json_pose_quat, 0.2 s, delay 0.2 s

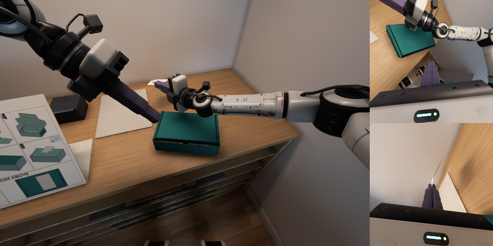R 665 113 154, 72 67 -19, -14 -13 -98, 0. L 387 75 248, 0 -63 -78, -23 -76 61, 0. Base. Head 0 49. Camera 148 0 496, 66 0 -75, 0 -100 0
{"right": {"position": [0.665, 0.113, 0.154], "rotation": [0.582, -0.708, 0.310, -0.253], "gripper": 0.000}, "left": {"position": [0.387, 0.075, 0.248], "rotation": [0.332, 0.937, -0.107, 0.037], "gripper": 0.000}, "base": [0.000, 0.000, 0.000], "head": [0.001, 0.849]}

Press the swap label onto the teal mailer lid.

{"right": {"position": [0.621, 0.080, 0.154], "rotation": [0.597, -0.704, 0.304, -0.235]}, "left": {"position": [0.390, 0.074, 0.247]}}
